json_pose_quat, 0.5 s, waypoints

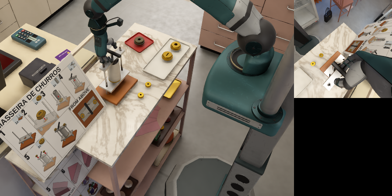R 590 62 231, -5 -61 -79, -5 79 -61, 39, tips 16 22 124, 21 76 125, 4 75 125. Base. Camera -28 812 1135, 32 -53 -78, -86 -51 0
{"arm": {"position": [0.590, 0.062, 0.231], "rotation": [0.031, 0.014, -0.946, 0.323], "gripper": 0.039, "thumb": [0.016, 0.022, 0.124], "index": [0.021, 0.076, 0.125], "middle": [0.004, 0.075, 0.125]}, "base": [0.000, 0.000, 0.000]}

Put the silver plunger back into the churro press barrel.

{"arm": {"position": [0.589, 0.072, 0.242], "rotation": [0.032, 0.016, -0.946, 0.323], "gripper": 0.044, "thumb": [0.015, 0.017, 0.124], "index": [0.021, 0.077, 0.125], "middle": [0.005, 0.080, 0.126]}}
